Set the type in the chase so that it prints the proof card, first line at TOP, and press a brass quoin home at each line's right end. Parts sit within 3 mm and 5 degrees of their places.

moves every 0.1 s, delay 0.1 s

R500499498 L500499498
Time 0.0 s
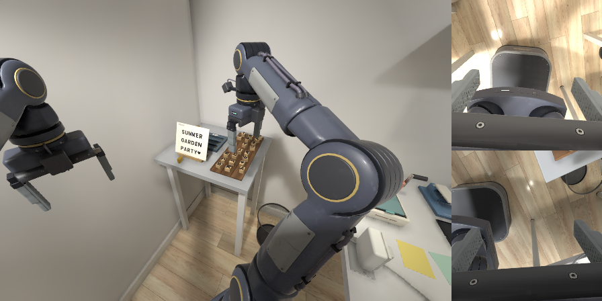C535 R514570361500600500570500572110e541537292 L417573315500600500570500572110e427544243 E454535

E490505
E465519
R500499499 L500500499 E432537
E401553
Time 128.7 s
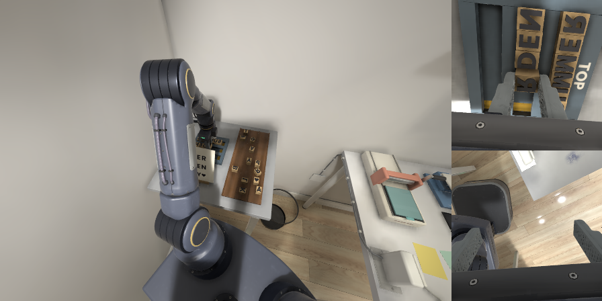C552 R632566236500600500581500442110e569534199 L478662384500600500524500597027e470548330 E536552

L500500499
L499501498500501500500
L499501498
hold
hold
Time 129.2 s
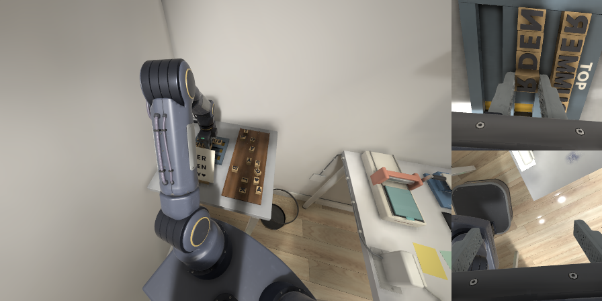C552 R632566236500600500581500442110e569534199 L478663384500600500525500597027e470548330 E536552

L500500499
hold
L499502499
L499503499
L499504499
L500504499
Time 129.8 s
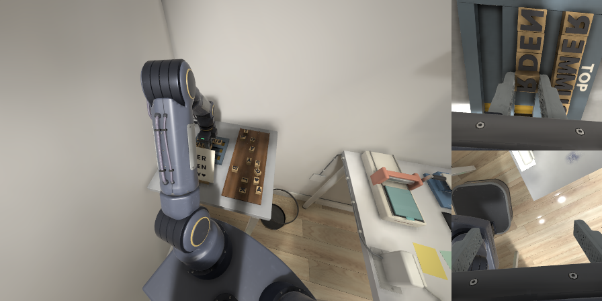C552 R632566236500600500581500442110e569534199 L478664384500600500525500597027e470548331 E536552

L499504499
L499504499
L498502500
hold
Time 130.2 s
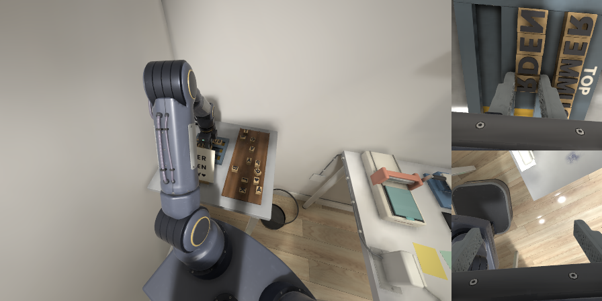C552 R632566236500600500581500442110e569534199 L478666384500600500525500597027e470549332 E536552

hold
hold
L500499499500500500514
L500499499500500500509
hold
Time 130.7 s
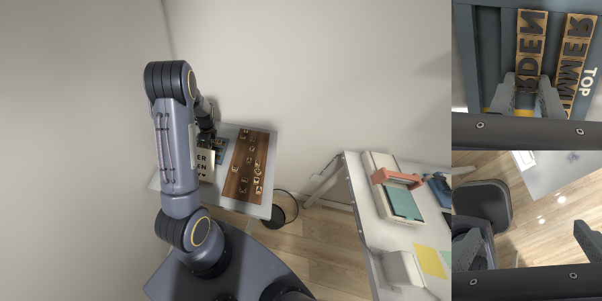C552 R632566236500600500581500442110e569534199 L478666384500600500525500597027e470549332 E536552

L499500500
hold
hold
L500499499
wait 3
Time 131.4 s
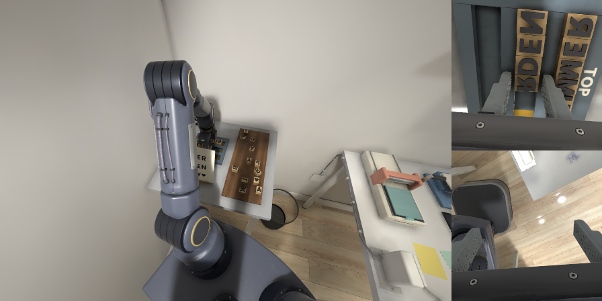C552 R632566236500600500581500442110e569534199 L478666384500600500525500597036e470549332 E536552

hold
L499496499
L500491499
L502484498
L506481496
L516484491
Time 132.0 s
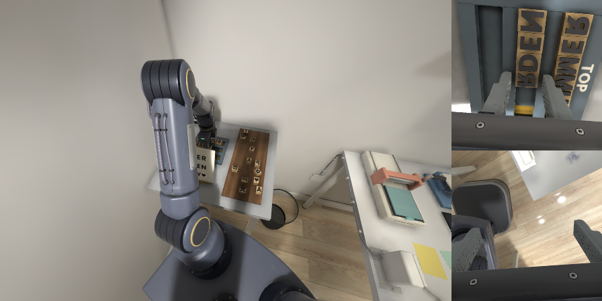C552 R632566236500600500581500442110e569534199 L478663384500600500525500597036e470548330 E536552

L525490486
L530494482
L528496481
L528497479500499499500
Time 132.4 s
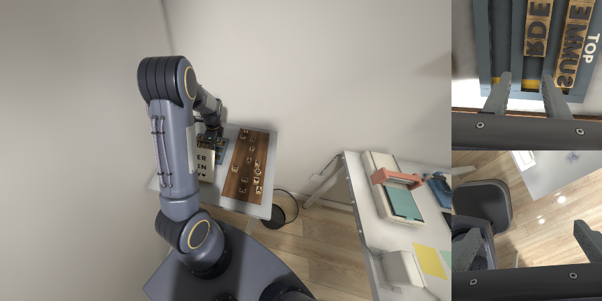C552 R633566236500600500581500442110e569534199 L487658379500600500525500597036e472544325 E536552

L527497478
L528497477
L527497477500500500500
L526498476
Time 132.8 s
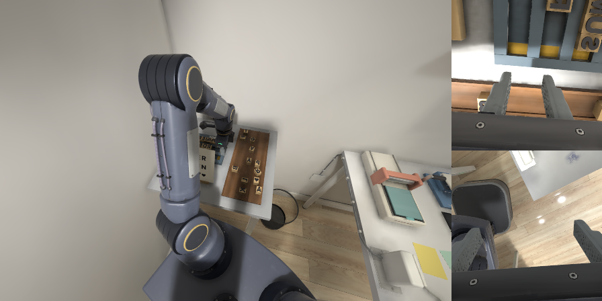C552 R633566236500600500581500442110e569534199 L500657369500600500524500597036e476541320 E536552

L525499475
L524499474500499500500
L524499473
L522500473
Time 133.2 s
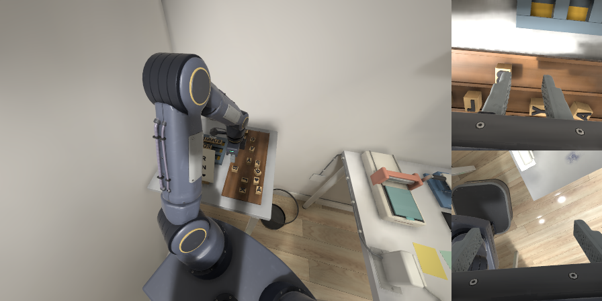C552 R632566236500600500581500442110e569534199 L510656360500600500523500597036e479540317 E536552

L521501472
L521501471
L521501472
L520501472
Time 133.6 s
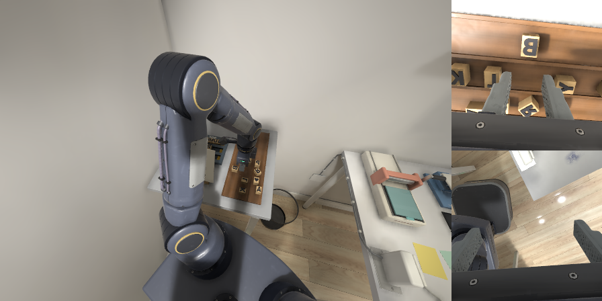C552 R632566236500600500581500442110e569534199 L519657348500600500523500597036e484538313 E536552

L520502471
L520502470500499500500
L518502471e510499493
L515502472
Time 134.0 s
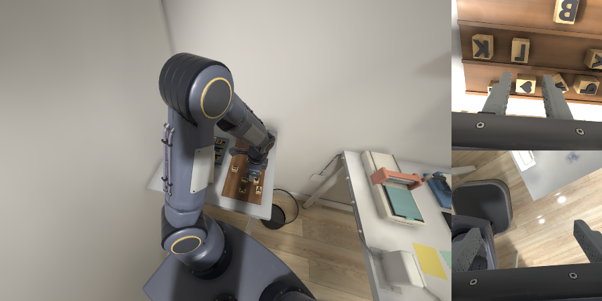C552 R633566236500600500581500442110e569534199 L528658337500600500523500597036e489537308 E536552

L513503475
L510506482
L506507488
L502507494
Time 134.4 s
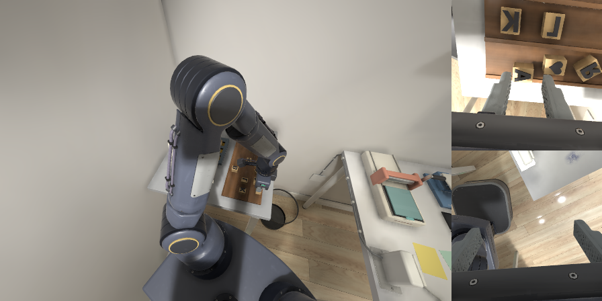C552 R633566236500600500581500442110e569534200 L534659327500600500522500598036e493538306 E536552

L500505498
L499503500
hold
hold
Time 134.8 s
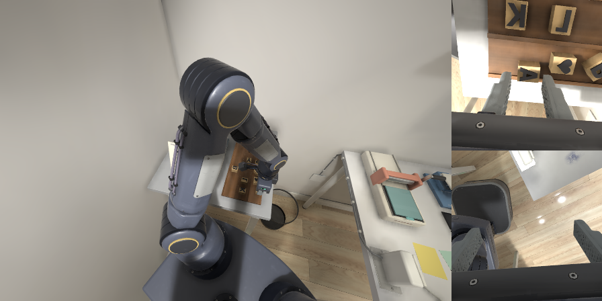C552 R633566236500600500581500442110e568534199 L535662325500600500522500598036e496538306 E536552

hold
L498500500
L497502500
L497505500
L498507499
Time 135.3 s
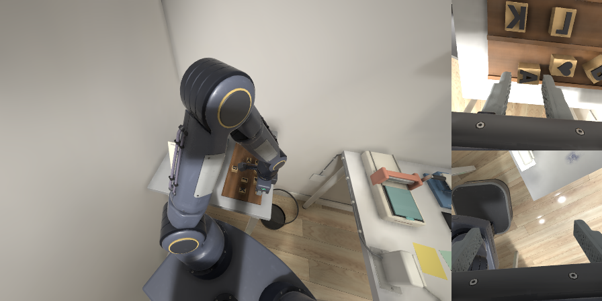C552 R632566236500600500581500442110e569534199 L535663325500600500522500598036e496539306 E536552

L499508499
L500507499
L500505500
hold
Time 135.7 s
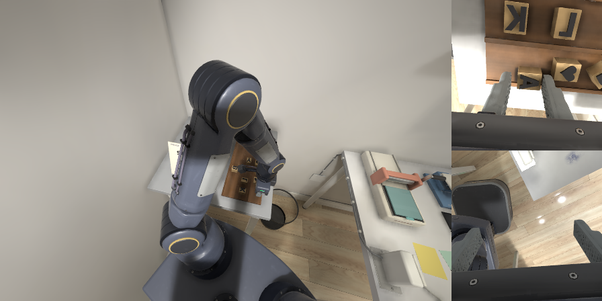C552 R633566236500600500581500442110e568534199 L535666325500600500522500597036e499540307 E536552

hold
hold
L498499499500500499487
hold
L499499500
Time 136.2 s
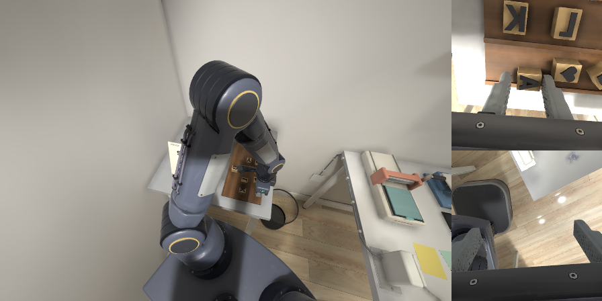C552 R632566236500600500581500442110e568534199 L535666325500600500522500597036e499540307 E536552

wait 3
L499500499500500500495
hold
hold
L499496499
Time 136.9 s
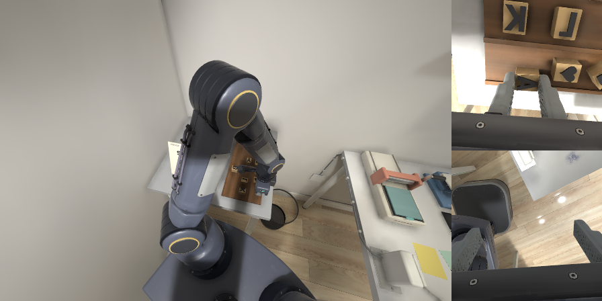C552 R633566236500600500581500442110e569534199 L535666325500600500522500597027e499540307 E536552

L498491500
L498482500
L497476503
L491479513
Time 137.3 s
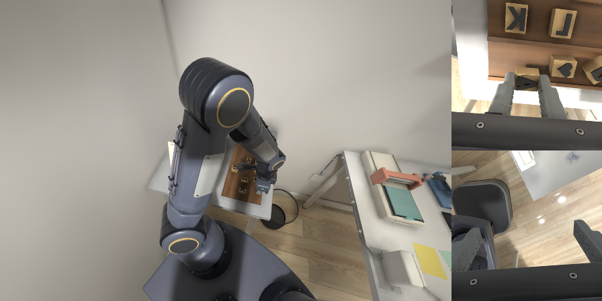C552 R632566236500600500581500442110e568534199 L534661325500600500522500598027e495538306 E536552

L484487524
L480493529
L477496530
L477497529
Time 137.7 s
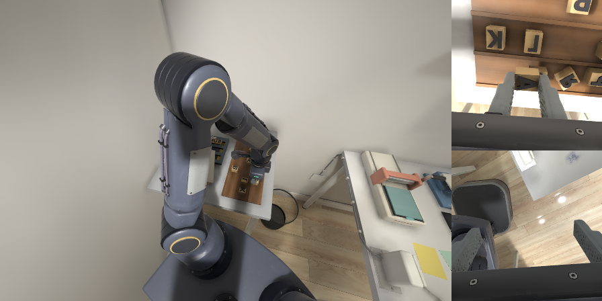C552 R632566236500600500581500442110e569534199 L528656335500600500522500597027e487537307 E536552

L476497529
L476498528
L476499528
L477499528500501500500
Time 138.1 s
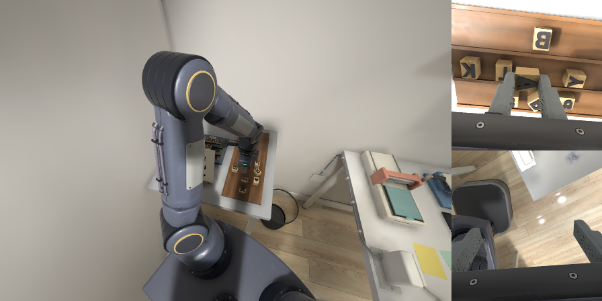C552 R633566236500600500581500442110e569534199 L518655347501600500522500597027e482537311 E536552

L476498529
L476498529
L475498529
L475500526
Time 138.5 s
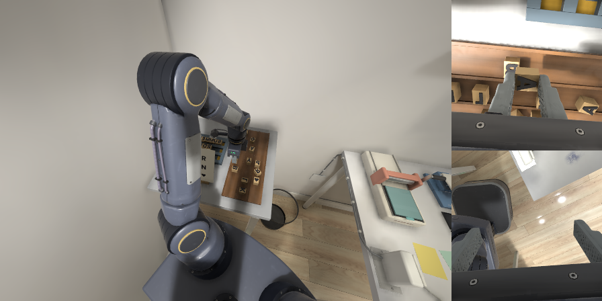C552 R633566236500600500581500442110e569534199 L509655359501600499523500597027e478539315 E536552

L474501526
L473501525
L473501525
L472502525
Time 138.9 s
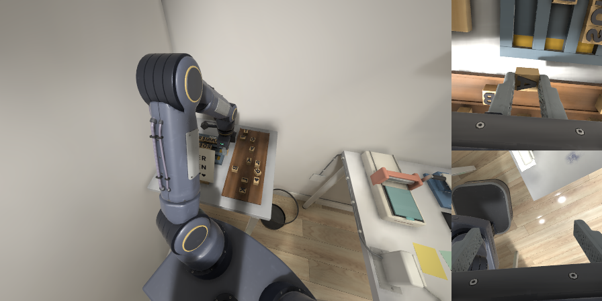C552 R632566236500600500581500442110e569534199 L498655370501600499523500597027e475541319 E536552

L471503525501501501500
L473504523
L477506519
L485510512500500500500
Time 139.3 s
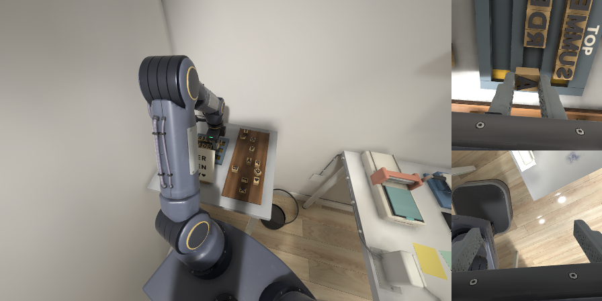C552 R632566236500600500581500442110e569534199 L487657381500600500524500597027e473544325 E536552

L494513504
L499511500
L500507499
L499503499
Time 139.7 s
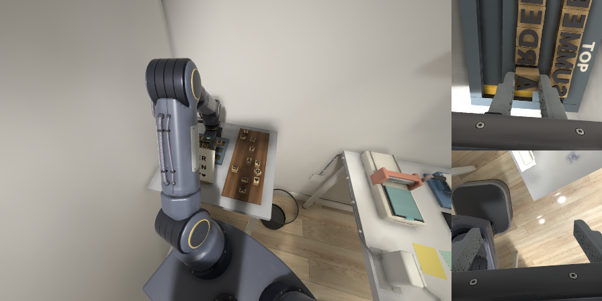C552 R633566236500600500581500442110e569534199 L484662383500600500524500597027e473547329 E536552

hold
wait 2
L500501498
L500502498
L499502498500501500500
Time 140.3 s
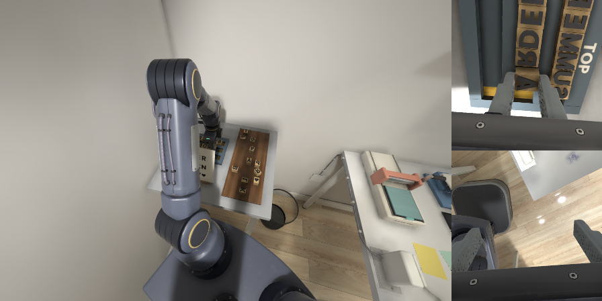C552 R632566236500600500581500442110e569534199 L484663383500600500524500597027e473547329 E536552

L499500499
hold
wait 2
L500500499
L500501499
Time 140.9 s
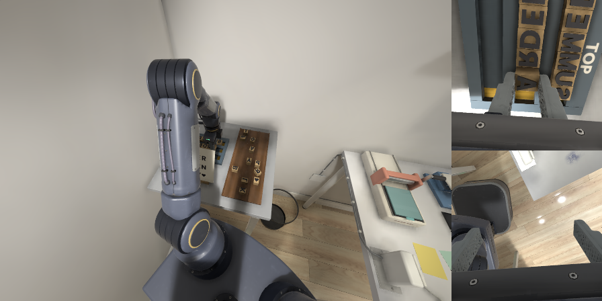C552 R632566236500600500581500442110e569534199 L484663382500600500525500597027e474547330 E536552

L500502499
L499503500
L499504500
L499504500
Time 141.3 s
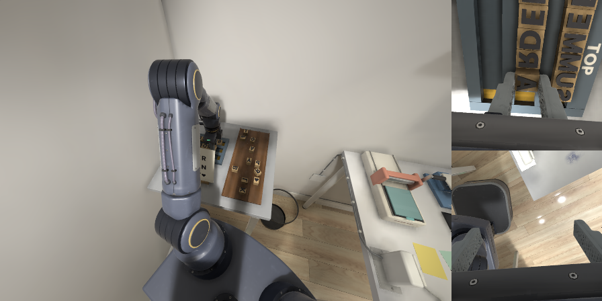C552 R632566236500600500581500442110e569534199 L484665382500600500525500597027e474548331 E536552

L498503499
L497502499
L496500500
hold
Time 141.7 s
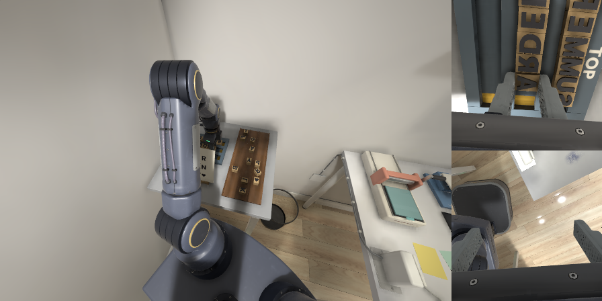C552 R632566236500600500581500442110e569534199 L483666382500600500525500597027e474549331 E536552

hold
L499500499500499500500
hold
L499499499500500500515
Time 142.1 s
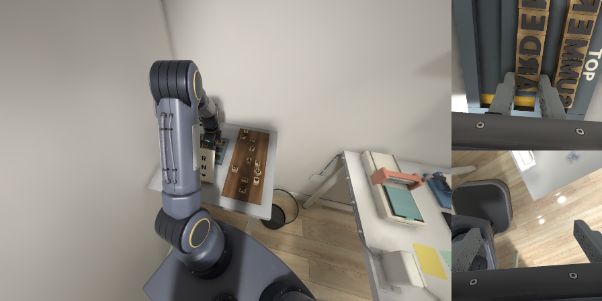C552 R632566236500600500581500442110e569534199 L483666383500600500524500597027e474549331 E536552

L499499499500500500509
hold
hold
hold
hold
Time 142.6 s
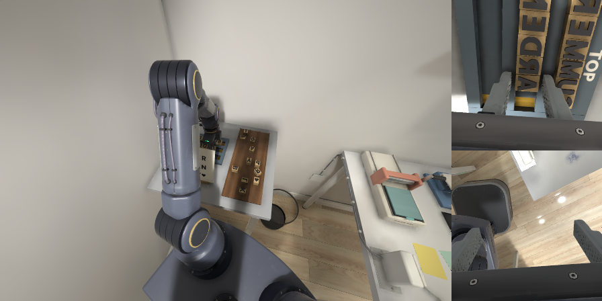C552 R632566236500600500581500442110e569534199 L483666382500600500524500597036e474549331 E536552

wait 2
L499496500
L499492500500501500500
L501485500500503500500
L503482500500506500500
L507486501500512500500
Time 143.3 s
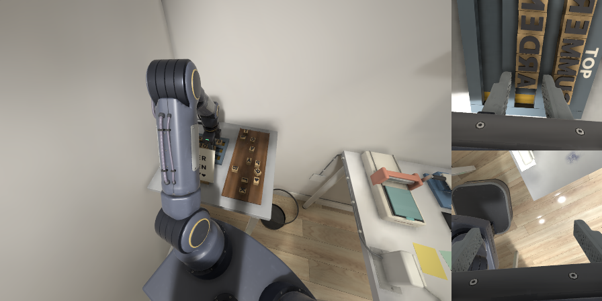C552 R632566236500600500581500442110e569534199 L483663383500600500526500597036e473547329 E536552

L510492502500517500500
L511495503500519500500
L510497502500520500500
L510497501500520500500
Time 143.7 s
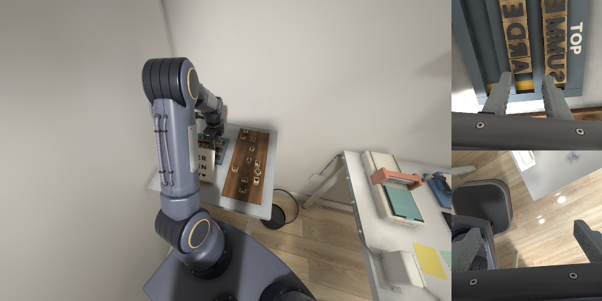C552 R633566236500600500581500442110e569534199 L487658384500600500546500589036e472546328 E536552

L510497502500520500500
L510497503500520500500
L510498502500520500500
L509498502500519500500
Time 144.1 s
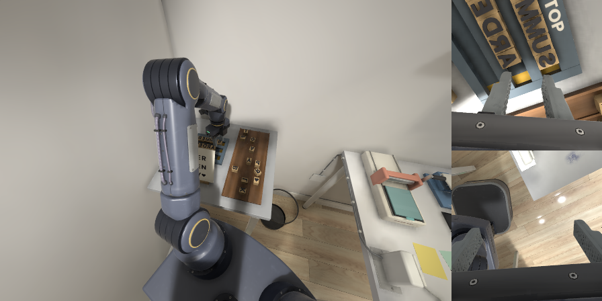C552 R632566236500600500581500442110e569534199 L491657385500600500570500572036e472547329 E536552

L509498502500519500500
L510499503500519499500
L510499502500520499500
L510499502500519500500
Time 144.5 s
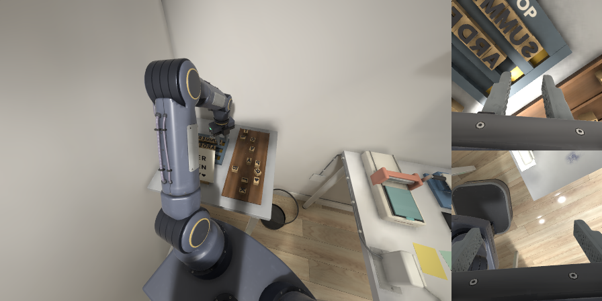C552 R633566236500600500581500442110e569534199 L496657386500600500589500546036e472548331 E536552

L510498502500519500500e498504505
L511499502500519500500
L510499502500520500500
L511499502500520500500
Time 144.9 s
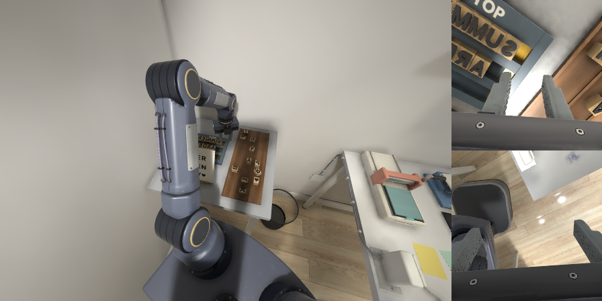C552 R632566236500600500581500442110e568534199 L500657387500600500597500522036e472550332 E536552

L510499503500520500500
L510499502500519500500
L510499502501519500500
L510499502500519500500
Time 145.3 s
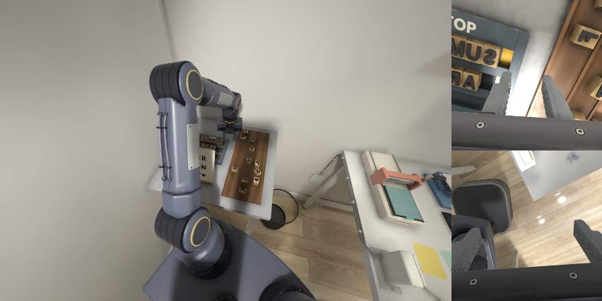C552 R632566236500600500581500442110e568534199 L504657389500600499600500494036e473551334 E536552

L510500502500519500500
L510500502500520500500
L510499502500519499500
L511499502500519499500
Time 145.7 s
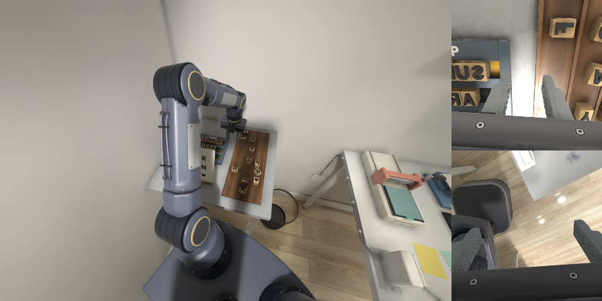C552 R632566236500600500581500442110e568534199 L509657390499600500593500462036e474553337 E536552

L510499502500520500500
L510499502500520500500
L510499502500519500500
L511499503500519500500
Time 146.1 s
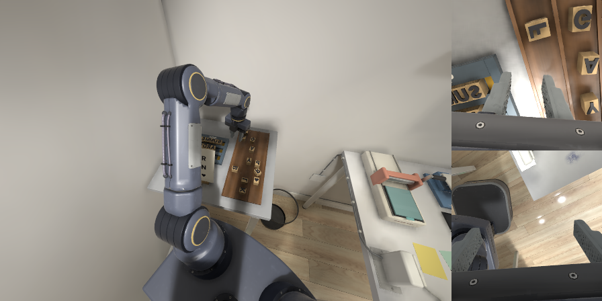C552 R632566236500600500581500442110e568534199 L513657391500600500580500440036e474555338 E536552

L511500503500520500500
L511500503501519500500
L511500502501520500500
L510500502500520500500
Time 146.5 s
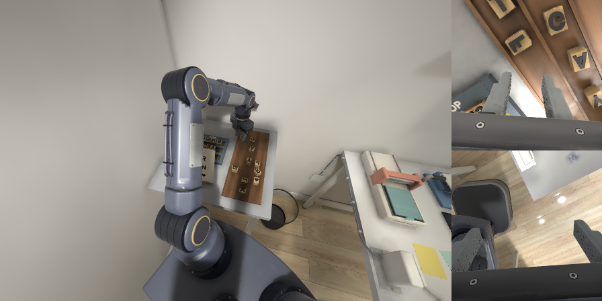C552 R632566236500600500581500442110e568534199 L518657392500600500560500420036e476557340 E536552

L510500503500519500500
L509500503500519499500
L509500503500520499500
L509500502500520500500
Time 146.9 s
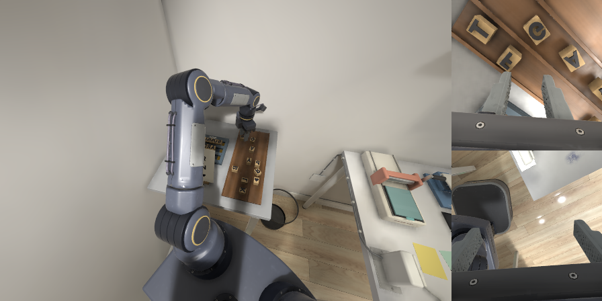C552 R632566236500600500581500442110e568534199 L523657394500600500535500406036e477560343 E536552

L511500502500519500500
L511500502500519500500
L510500502500519500500
L510500502500520500500
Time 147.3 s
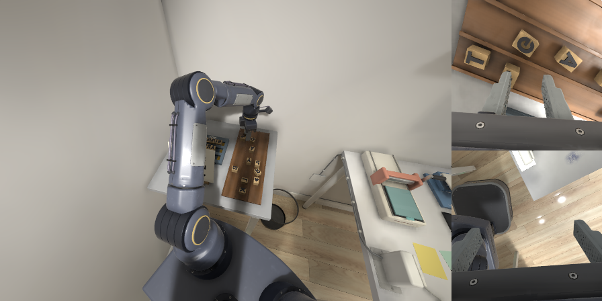C552 R632566236500600500581500442110e568534199 L527657395500600500507500400036e478563345 E536552

L509500503501519500500
L510501502501519500500
L510503502500519500500
L509506502500517500500
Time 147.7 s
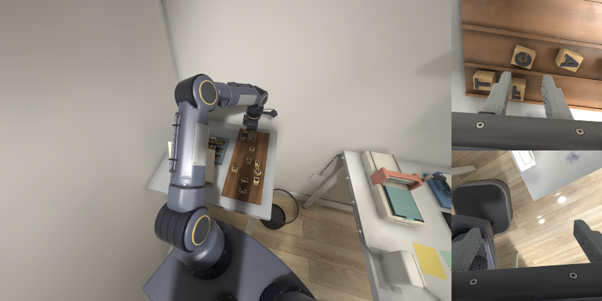C552 R632566236500600500581500442110e568534199 L531658396499600500478500402036e480566347 E536552

L507510501500514499500
L504513500500508499500
L501515499
L499512499
